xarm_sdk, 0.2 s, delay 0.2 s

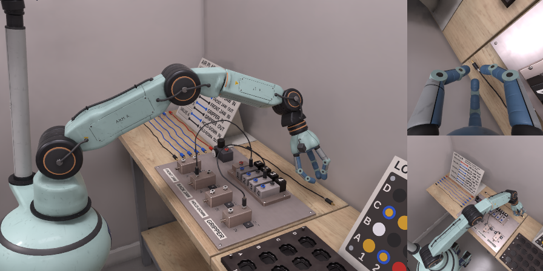R 629 -359 87, 8 -53 -85, -15 83 -53, 24, tips 0 -20 147, 18 10 146, -17 10 146. Camera -279 -1015 755, 53 73 -44, 81 -59 -2
arm.set_servo_cartesian([628.7, -359.1, 87.5, -147.9, -0.6, -170.3])
arm.set_gripper_position(141)
arm.move_thumb(0.0, -19.6, 146.7)
arm.move_index(17.7, 9.6, 146.3)
arm.move_middle(-17.2, 9.7, 146.4)

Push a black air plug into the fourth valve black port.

arm.set_servo_cartesian([649.4, -379.6, 47.5, -135.5, -0.7, -176.1])
arm.set_gripper_position(142)
arm.move_index(17.6, 9.5, 146.3)
arm.move_middle(-17.1, 9.6, 146.4)
